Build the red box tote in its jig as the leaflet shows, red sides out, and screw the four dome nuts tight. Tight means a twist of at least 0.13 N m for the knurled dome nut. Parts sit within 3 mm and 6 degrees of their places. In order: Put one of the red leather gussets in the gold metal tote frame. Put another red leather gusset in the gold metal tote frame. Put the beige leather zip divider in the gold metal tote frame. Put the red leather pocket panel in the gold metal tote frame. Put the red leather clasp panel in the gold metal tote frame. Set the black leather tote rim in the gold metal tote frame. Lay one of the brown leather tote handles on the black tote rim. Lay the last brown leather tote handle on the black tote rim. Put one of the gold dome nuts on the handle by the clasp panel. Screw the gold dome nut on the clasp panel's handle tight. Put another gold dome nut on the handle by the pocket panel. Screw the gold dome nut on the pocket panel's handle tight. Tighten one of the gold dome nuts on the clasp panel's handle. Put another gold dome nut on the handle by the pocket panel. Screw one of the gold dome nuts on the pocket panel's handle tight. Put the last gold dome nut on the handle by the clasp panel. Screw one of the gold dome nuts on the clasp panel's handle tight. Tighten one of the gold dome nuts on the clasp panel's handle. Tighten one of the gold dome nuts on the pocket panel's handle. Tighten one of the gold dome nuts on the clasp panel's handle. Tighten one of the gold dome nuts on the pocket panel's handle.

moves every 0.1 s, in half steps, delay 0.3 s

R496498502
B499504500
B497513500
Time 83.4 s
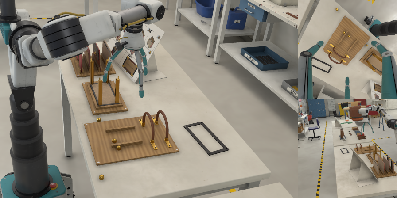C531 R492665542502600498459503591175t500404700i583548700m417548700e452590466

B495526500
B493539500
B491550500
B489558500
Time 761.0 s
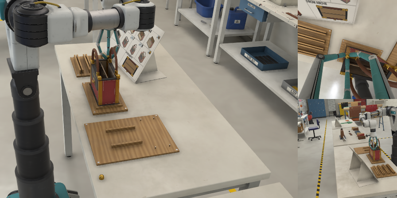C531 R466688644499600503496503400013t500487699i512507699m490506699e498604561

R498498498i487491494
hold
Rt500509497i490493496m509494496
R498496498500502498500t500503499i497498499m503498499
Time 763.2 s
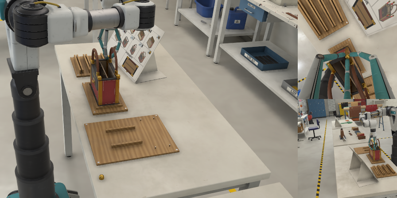C531 R465688646498600502573503432016t500485699i513508699m488507699e498604561

R498498500500630500500t500504499i493498498m505497499
R498498500500596500500t500502499i498499499m502499499
R498498500500556500500t500499500i501500500m499500500
Rt500499500i501501500m499501500
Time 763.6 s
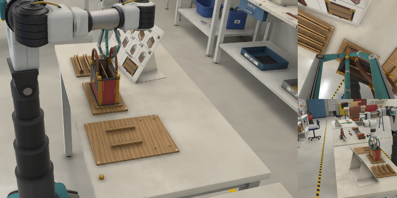C531 R466688644499600503514503401014t500486698i513506699m489506698e498604561

R498498498500500500500t500498500i502502500m498501500
R498498500500458500500t500498500i502502500m498501500
R498498500500414500500t500498500m498501500
R496498500500382500500i502501500m498501500
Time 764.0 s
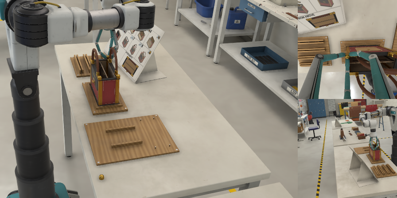C531 R467688643500600503472503404016t500485699i514506699m488507698e498604561

R496498500500366500500t500498500i502502500m497502500
R496498500500362500500t500498501m497502501
R498498500500368500500t500501501i498500501m501499501
R498498500500404500500t500503501i496499501
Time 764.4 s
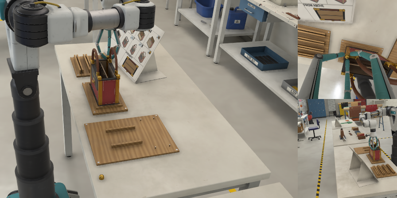C531 R466688644499600503507503400021t500483699i516508699m486508699e498604561

Rt500505500m504497500
Rt500505500i495498500m504498500
R498500500500502498500t500505499i494496498m506497499
R498500500500542498500t500508497i489493495m510494496
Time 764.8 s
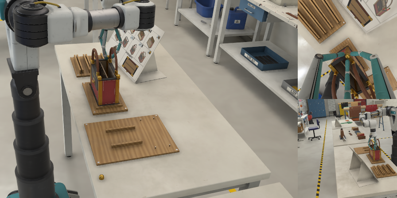C531 R465687646497600502571503430022t500483700i516509700m485509700e498604561

R498500500500584500500t500506497i492495496m507496497
R498498500500618500500i492495497
R498498500500632500500t500508497i490495496m507495497
R498498500500636500500
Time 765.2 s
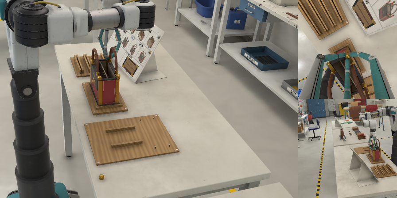C531 R465688646498600502573503432014t500487699i512507699m490506699e498604561

R498498500500630500500t500507498i492496497m506496497
R498498500500596500500t500502499i498498499m502499499
R498496500500556500500t500499500i501500500m500501500
Rt500498500i502501500m499501500
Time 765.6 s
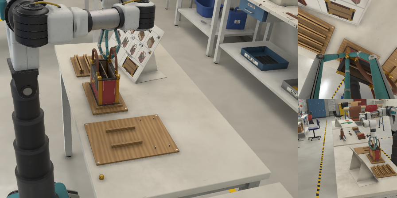C531 R466688644499600503515503401013t500487699i512507699m490505699e498604561

R498498500500500500500t500498500i502501500m499501500
R498498500500460500500t500498500i502501500m498501500
R498500500500416500500t500497500i503502500m497502500
R498498500500382498500m497502500
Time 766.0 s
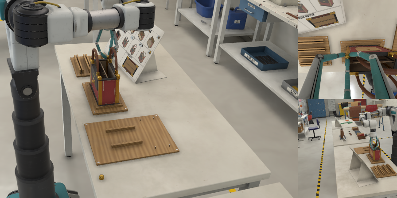C531 R467688643500600503473503404016t500485699i513507699m489507699e498604561

R498498500500366498500t500498500m496502500
R496498500500360498500i501501500
R496498500500366500500t500501501i498500501m501499501
R496498500500404500500t500504501i497498501m503498501
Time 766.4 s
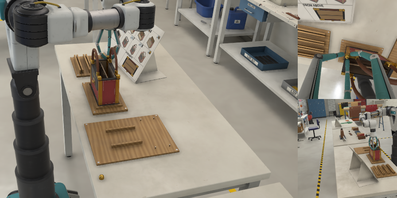C531 R466688644499600503507503400023t500481699i516509699m486508699e498604561

Ri496498500
Rt500505500i495497500m504498500
R498498500500502500500t500505498i494496498m506497498
R498500500500542500500t500509497i489493496m511494496
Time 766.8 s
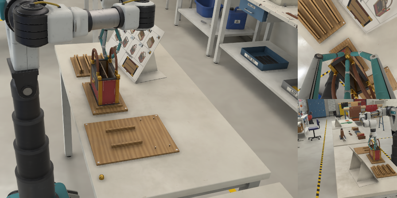C531 R465688646498600502571503430022t500482700i515509700m485509700e498604561

R498500500500584500500i489494496m510494496
R498498500500618500500
R498498500500632500500i488496496
R498498500500636500500m508493496
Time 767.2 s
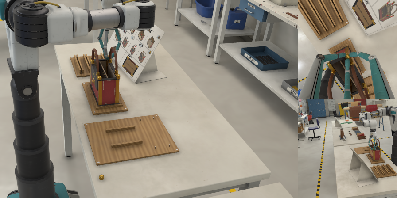C531 R465688646498600502573503432014t500486699i512507699m489507699e498604561

R498498500500630500500t500509497i487495495m510492496
R498498500500596500500t500510496i486494495m512491495
Rt500512496i485493494m514491494
Rt500508497i490496496m509493496
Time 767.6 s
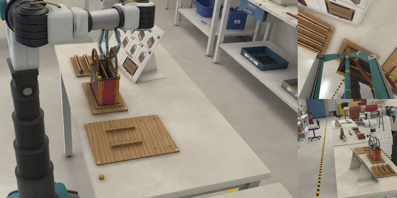C531 R466688644499600503514503401013t500487699i512506699m490507699e498604561

hold
hold
Rt500508498
hold
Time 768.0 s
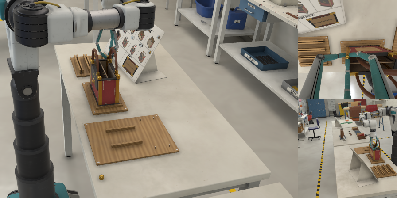C531 R467688643500600503473503404013t500487699i511506699m489507699e498604561

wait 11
Ri491496497m509492496
hold
hold
hold
hold
hold
hold
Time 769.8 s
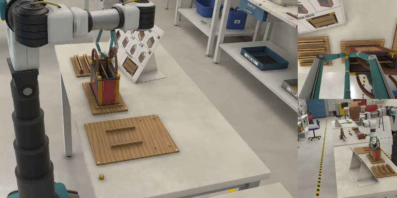C531 R467688643500600503473503404013t500487699i511506699m489506699e498604561

R496498498500502500500t500506498i493497498m507495497
Rt500502499i498499499m502499499
Rt500499500i501500500m499500500
R496498500500494500500t500499500i501501500m499501500
R496498500500458500500t500498500i501501500m498501500
R498498500500416500500t500498500i502502500m498501500
R498498500500382500500t500496500i504503500m496503500
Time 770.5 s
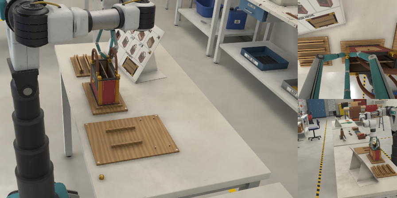C531 R467688643500600503472503404015t500485699i512506699m488506699e498604561

R498498500500366498500m496503500
R498498500500362498500i503502500
R496498500500368498500t500503500i498499500m502499500
R496498500500404500500t500505500i496498500
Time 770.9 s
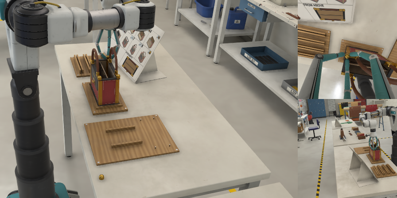C531 R466688644499600503507503400021t500482699i515508699m486508699e498604561

hold
R498500500t500504500i496498500m503498500
R498500500500502500500t500503500i497498500m503498500
R498500500500542500500t500502499i497498499m502499499
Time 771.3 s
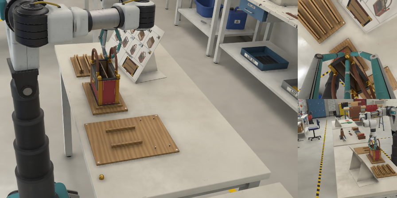C531 R465687646498600502571503430022t500483699i515509699m485509699e498604561

R498500500500584500500t500506498i492495497m506497498
R498498500500618500500t500504498i493496497m504498498
R498498500500632500500t500505499i492497498m504497499
R498498500500636500500t500506498i491496497m505497498
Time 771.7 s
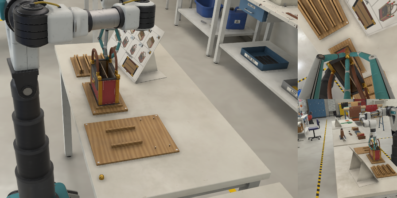C531 R465688646498600502573503432016t500486700i513508700m488507699e498604561

R498498500500630500500t500508498i490496497m507496498
R498498500500596500500i489495496m507495497
Rt500508497
hold
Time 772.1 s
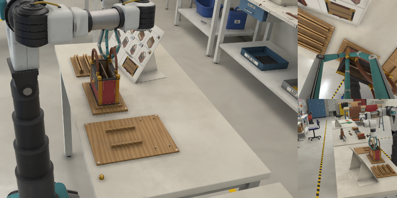C531 R466688644499600503514503401014t500487699i512507699m489506698e498604561

hold
hold
hold
Rt500506498i491495497m506496498
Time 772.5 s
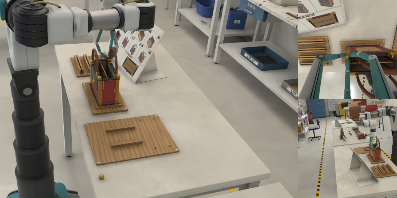C531 R467688643500600503473503404013t500487699i512507699m490506698e498604561

R498498498500502500500t500503499i496498499m502498499
Rt500499500i501500500m499500500
R498498500500496500500t500499500i501501500m499501500
R498498500500458500500t500499500i502501500m498501500
R498498500500416500500t500498500i502502500m498501500
R498498500500382498500t500496500i503502500m497502500
R498498500500366498500t500497500
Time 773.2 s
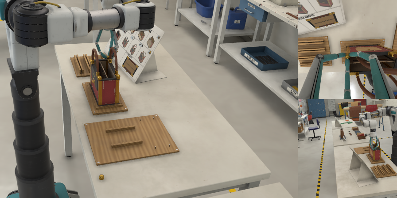C531 R467688643500600503473503404016t500485699i513507699m489507698e498604561

R496498500500362498500t500497500i502501500m497502500
R496498500500368500500t500501501i498498500m501500501
R496498500500404500500t500503501i496497500m502499501
R498500500500446500500
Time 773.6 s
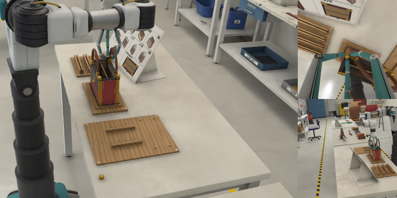C531 R466688645499600503526503403023t500482699i516509699m486508698e498604561

Rt500505500i496498500m504497500
R498500500500502500500t500504498i495498498m504497498
R498498500500542500500t500507497i490495496m509495496
R498498500500586500500t500507497i490494496m509495496
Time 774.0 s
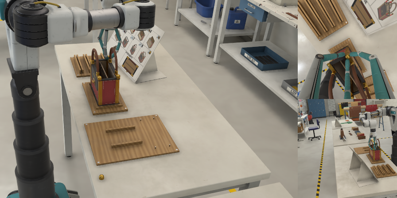C531 R465687646498600502575503434019t500484700i514507700m487508699e498604561

R496498500500618500500
R496498500500632500500m507494497
R496496500500636500500t500507498i489497497m506492497
R498496500500630500500i488499496
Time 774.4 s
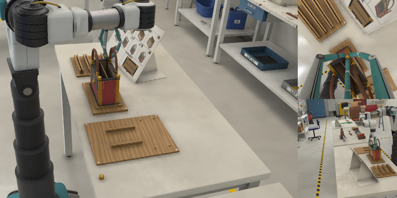C531 R465688645498600502564503423014t500487699i512506699m490507698e498604561

R498496500500596500500e500510498
hold
Ri487500496m507491497
Rt500509497i485499495m508490496
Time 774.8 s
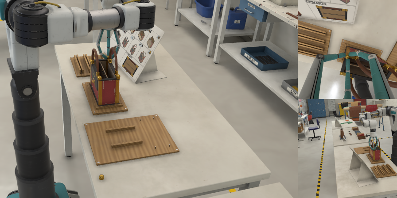C531 R467688644500600503496503400013t500487699i513504699m490508698e498604561

Rt500510497i483499495m510489495
Rm510489495
Rt500505499i491500498m505494498
R496498500500502500500t500499500i501500500m500501500
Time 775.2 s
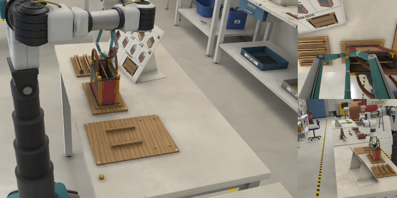C531 R467688643500600503473503404013t500487699i512504699m490507698e498605561

Rt500499500m499501500
Rt500498500i501501500m498501500
R498498500500478500500t500498500i501502500
R498498500500436500500t500497500i502502500m497501500
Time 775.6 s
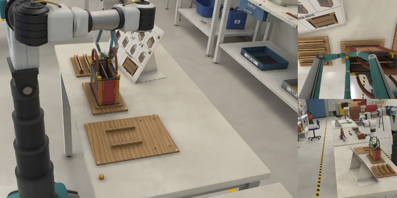C531 R467688643500600503473503404014t500487699i513504699m489508699e498605561

R498498500500396500500t500497500i502502500
R496500500500372500500i502502500m497501500
R496500500500364498500t500498500i502503500m497501500
R496500500500362498500t500498500i501503500
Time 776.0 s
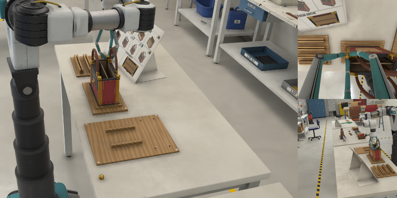C531 R467688644500600503483503402019t500484699i515506699m487509699e498605561

R498498500500384498500t500504501i495500501m502498501
R498498500500426500500t500504501i496499501
Rt500504500i496498500
Rm501500500
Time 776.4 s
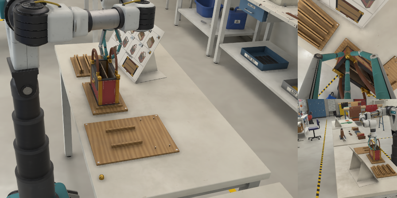C531 R465688645498600502553503415026t500481699i518509699m484510699e498605561

R498498500500522500500t500506498i493496497m507497497
R498498500500564500500t500509497i488493495m513494495
R498498500500604500500t500511497i485492495m515493495
R496498500500626500500t500508497i488494496m508495497
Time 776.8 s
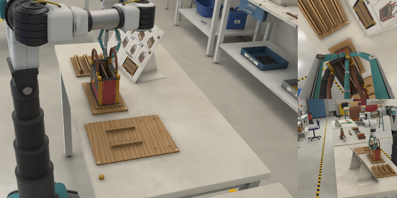C531 R465688646498600502577503436019t500485699i514508700m485508700e498605561

R496498500500634500500
R498498500500636500500t500507498i487498496m506493498
R498498498500616500500i485501496m504491498
R498498498500576500500t500508497i483501495m505489497
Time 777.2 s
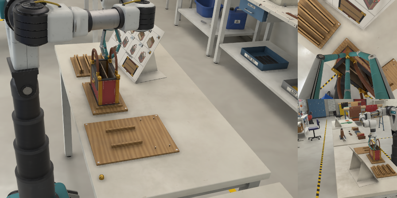C531 R466688645498600503542503409013t500488699i513504699m490507698e498605561

Rt500510497i481501495m506487496
Rt500511496i482502495m510485494
Ri482503495m510484494
Ri482504495m509483494
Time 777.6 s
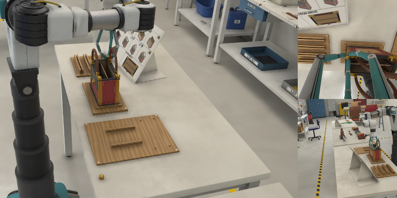C531 R467688643500600503477503403013t500488699i512502699m490509699e498605561

Rt500508498i488499497m508490496
Rt500503499i497498499m502496499
Rt500500499i502497500m500501500
Rt500499499i502498499m499501500
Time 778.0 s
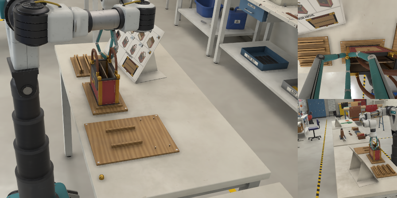C531 R467688643500600503472503404012t500488698i510505699m490508699e498605561

Ri502499499m498501500
Rt500499500i502500499m497501500
Rt500495500i505503500m495502500
Rt500494501i504505501m495501501
Ri503505501
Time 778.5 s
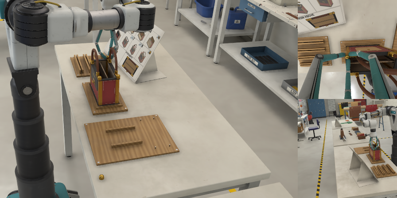C531 R467688643500600503473503404016t500485698i513504699m489510699e498605561

Ri501504501m497499501
hold
Rm499500500
hold
